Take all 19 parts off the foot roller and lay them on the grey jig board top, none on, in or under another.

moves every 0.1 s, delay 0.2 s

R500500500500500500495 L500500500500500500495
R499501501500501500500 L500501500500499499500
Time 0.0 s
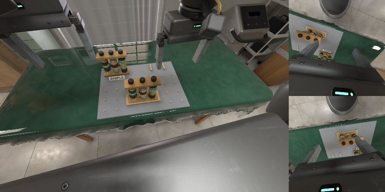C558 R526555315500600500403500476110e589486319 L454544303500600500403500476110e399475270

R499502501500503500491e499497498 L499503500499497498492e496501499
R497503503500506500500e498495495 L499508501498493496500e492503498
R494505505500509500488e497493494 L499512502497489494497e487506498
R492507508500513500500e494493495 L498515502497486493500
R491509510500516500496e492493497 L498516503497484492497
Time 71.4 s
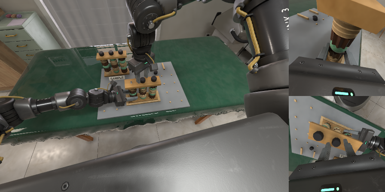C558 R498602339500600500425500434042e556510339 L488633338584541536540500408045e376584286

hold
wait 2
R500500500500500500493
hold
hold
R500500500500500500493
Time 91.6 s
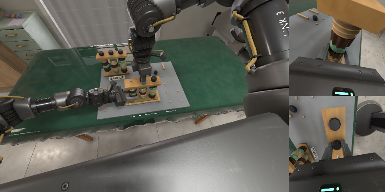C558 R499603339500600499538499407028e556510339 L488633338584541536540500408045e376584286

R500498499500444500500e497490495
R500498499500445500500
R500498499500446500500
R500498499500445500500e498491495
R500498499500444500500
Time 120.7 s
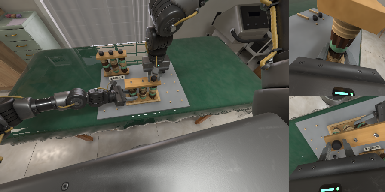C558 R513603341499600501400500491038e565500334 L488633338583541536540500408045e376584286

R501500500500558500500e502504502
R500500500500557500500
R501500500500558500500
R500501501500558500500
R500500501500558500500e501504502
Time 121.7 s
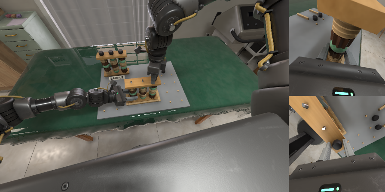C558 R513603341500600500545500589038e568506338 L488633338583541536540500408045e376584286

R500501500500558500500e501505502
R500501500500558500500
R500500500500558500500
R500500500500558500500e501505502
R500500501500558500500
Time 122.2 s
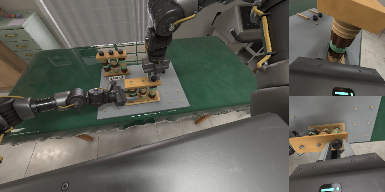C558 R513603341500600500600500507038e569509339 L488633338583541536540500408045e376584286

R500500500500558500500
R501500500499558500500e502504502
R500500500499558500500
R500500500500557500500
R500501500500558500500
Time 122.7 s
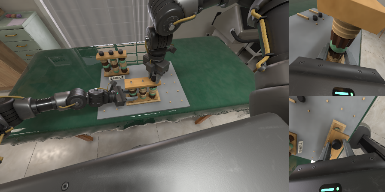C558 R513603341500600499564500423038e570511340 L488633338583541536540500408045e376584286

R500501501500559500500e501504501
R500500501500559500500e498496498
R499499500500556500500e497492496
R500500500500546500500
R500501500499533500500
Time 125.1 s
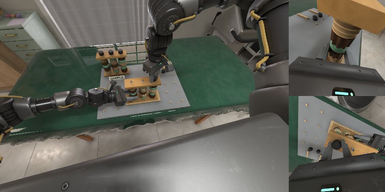C558 R513603341500600500430500429028e570512340 L488632338584541536540500408045e376584286

R500499499500442500500e498493497
R500499499500442500500
R500499499500442500500
R500499500500441500500e497493497
R500499500500441500500
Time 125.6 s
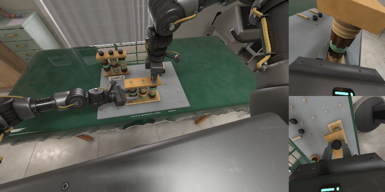C558 R513603341500600500513500401028e570510339 L488632338584541536540500408045e376584286

R500499500500442500500
R500499500500442500500e497493497
R500499500500442500500
R500499500500441500500
R499499500500442500500e496493496
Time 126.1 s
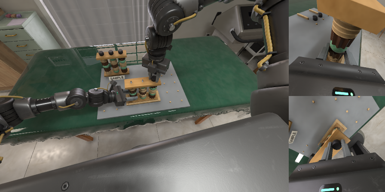C558 R513603341500600500592500462028e569507338 L488633338584541536540500408045e376584286

R499499500500442500500
R499499500500442500500
R499499500500442500500
R499499500500441500500e496492496
R499499500500442500500
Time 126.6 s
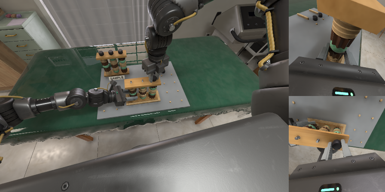C558 R513603341500600500573500568028e567504336 L488633338583541536540500408045e376584286

R499499500500442500500
R499499500500441500500e497493496
R499499500500441500500
R499499500500442500500
R499499500500442500500e497493496
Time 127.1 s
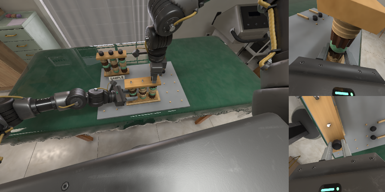C558 R513603341500600500488500599028e566501335 L488633338583541536540500408045e376584286

R498500500500442500500
R499500499500442500500
R499499499500443500500e497494496
R499500499500454500500
R499500500500467500500
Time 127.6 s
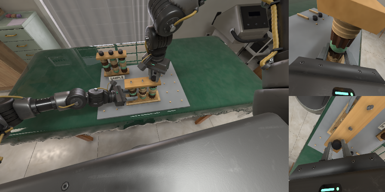C558 R513603341500600501405500530028e564497333 L488632338584541536540500408045e376584286

R499499500500480500500
R499499500500489500500
R499499499500495500500
hold
hold
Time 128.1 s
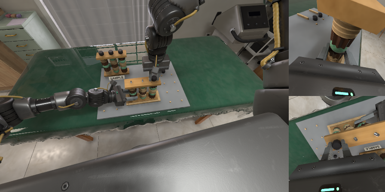C558 R513603341500600500401500487028e563497332 L488632338584541536540500408045e376584286

R499500500
R499500500500500500514
R499500499500500500510
hold
R500500500500501500500
R501500501500505500500
R501500501500524500500e501500501
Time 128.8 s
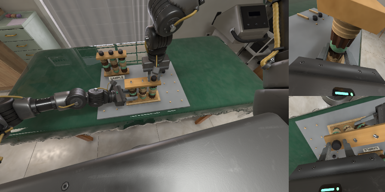C558 R513603341500600500401500484038e563497332 L488632338584541536540500408045e376584286

R500501500500544500500
R500501500500556500500
R500501501500558501500e504505503
R501500501500558500500
R500500500500559500500
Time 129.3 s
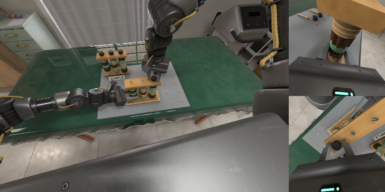C558 R513603341500600500411500545038e565499334 L488633338583541536540500408045e376584286

R500500500500558500500
R500500501500558500500e503505502
R500500501500558500500
R499500501500558500500
R500500501500559500500e502504503
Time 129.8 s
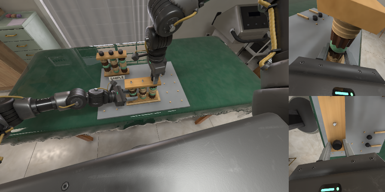C558 R513603341500600500484500599038e566501335 L488633338583541536540500408045e376584286

R501500500500558500500
R500500500500558500500
R500501500500558500500
R500501500500558500500e502504502
R500500500500558500500
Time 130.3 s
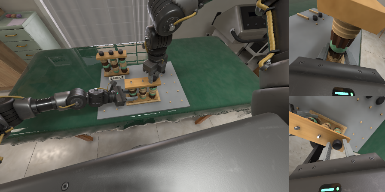C558 R513603341500600500577500564038e567504337 L488633338583541536540500408045e376584286

R500500500500558500500
R500500500500559500500
R501500501500558500500e501504502
R500501501500558500500
R500501501500559500500
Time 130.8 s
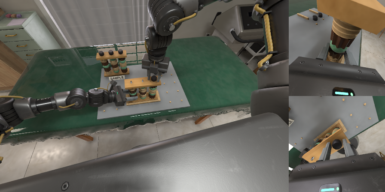C558 R513603341500600500590500456038e569507338 L488633338583541536540500408045e376584286

R500501500499558500500e502505502
R500500500499557500500
R500500500500558500500
R500500500500559500500
R500500500500557500500e501504501
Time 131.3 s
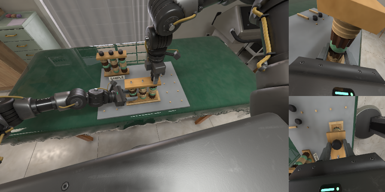C558 R513603341500600499518499402038e570510339 L488633338583541536540500408045e376584286

R500500501500545500500
R500500500500533500500
R500500500500520500500
R500500500499511500500
hold
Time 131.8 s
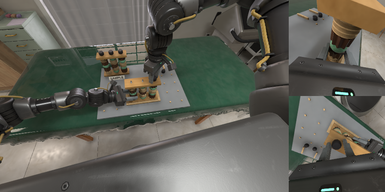C558 R513603341499600500433500426038e570512340 L488632338583541536540500408045e376584286

R500500500500501500500
hold
R500500501500500500493
hold
hold
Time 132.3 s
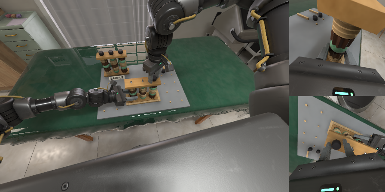C558 R513603341500600500429500430038e570512340 L488632338583541536540500408045e376584286

R501501500500500500493
hold
R500501499500500500493
hold
R500501499500500500493
hold
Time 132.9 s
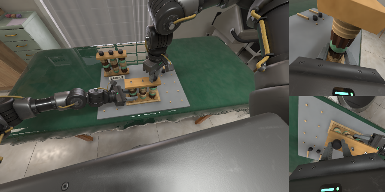C558 R513603341500600500428500430028e570512340 L488632338584541536540500408045e376584286

hold
R500500499
R500499500500496500500
R500499500500477500500
R500499500500456500500e498493498
R500499500500444500500
R500499499500441500500
R500499500500442500500e498493497
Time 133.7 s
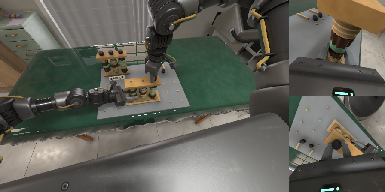C558 R513603341500600500463500407028e570512340 L488633338584541536540500408045e376584286

R500499500500442500500
R500499500500442500500
R500500500500441500500e498494497
R500500500500442500500
R500500500500442500500
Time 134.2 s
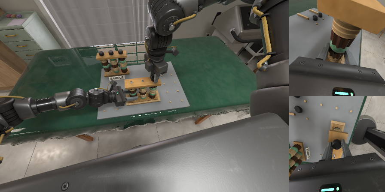C558 R513603341500600500569500428028e569508339 L488633338583541536540500408045e376584286

R500500501500441500500e497493497
R500500501500441500500
R500500501500442500500
R499500501500442500500e497494496
R499500501500442500500
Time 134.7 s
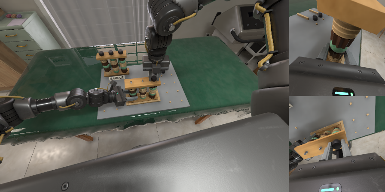C558 R513603341500600500597500524028e568505337 L488633339583541536540500408045e376584286

R499500501500442500500
R499500501500442500500e497493497
R499500501500442500500
R499500500500442500500
R499500500500441500500e496493496
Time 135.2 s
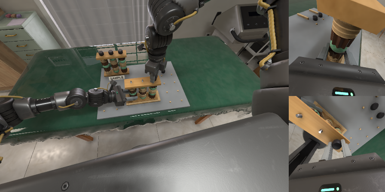C558 R513603341500600500529500596028e566502336 L488633338583541536540500408045e376584286

R499500500500442500500
R499500500500441500500
R499500500500442500500
R499500500500442500500e496493496
R499500499500442500500
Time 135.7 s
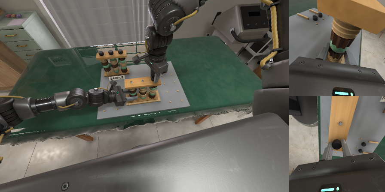C558 R513603341500600500432500573028e565499334 L488633338583541536540500408045e376584286

R499500499500443500500
R499500499500454500500
R499500500499467500500e496496497
R499501500499479500500
R499501499500488500500
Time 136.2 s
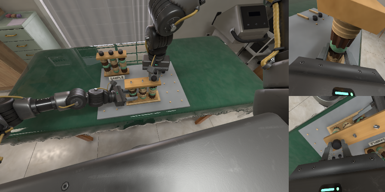C558 R513603341500600500400500496028e564497332 L488633338584541536540500408045e376584286

R499501499500495500500
hold
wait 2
R499501499500500500515
R499501499500500500510
hold
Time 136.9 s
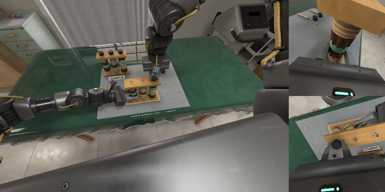C558 R513603341500600500401500485028e563496332 L488633338583541536540500408045e376584286

R500501500
hold
hold
R501500501500504500500
R500500501500524500500
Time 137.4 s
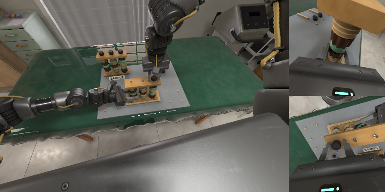C558 R513603341500600500401500485038e563496332 L488633338583541536540500408045e376584286

R500500501500545500500
R500500500500556500500
R500500500500558500500e503504503
R500501500500558500500
R500501501500559500500
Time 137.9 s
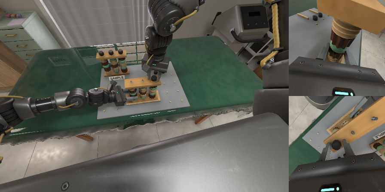C558 R513603341500600501407500536038e564498333 L488633338583541536540500408045e376584286

R500501501500558500500e504505503
R500500501500558501500
R501500500500558500500
R501500500500558500500e502504503
R500500500500558500500
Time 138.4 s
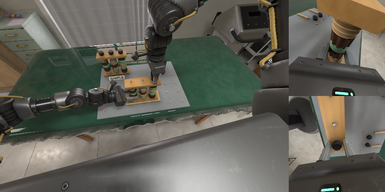C558 R513603341500600500495500600038e566502335 L488632338583541536540500408045e376584286

R500500500500558500500
R500501500500559500500e502506502
R500500501500558500500
R500500501500558500500
R500500501500559500500e502505503
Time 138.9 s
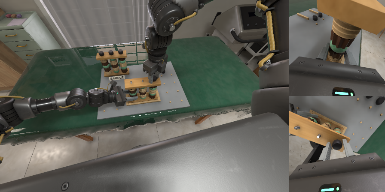C558 R513603341500600500583500556038e567504337 L488632338583541536540500408045e376584286

R500501500500558500500
R500500500500558500500
R500500500500558500500e501505502
R500500500500558500500
R500500500499558500500
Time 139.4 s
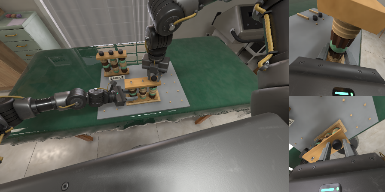C558 R513603341500600500594500466038e569507338 L488633338583541536540500408045e376584286

R500501500499558500500e502505502
R500501501500558500500
R500500501500559500500
R501500500500558500500e502505502
R501500500500557500500
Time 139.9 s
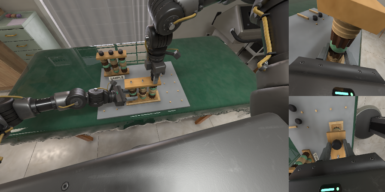C558 R513603341500600500508500400038e570510339 L488632338583541536540500408045e376584286

R500500500500546500500
R500501501499534500500
R500501501499520500500
R500501500500512500500
R500500500
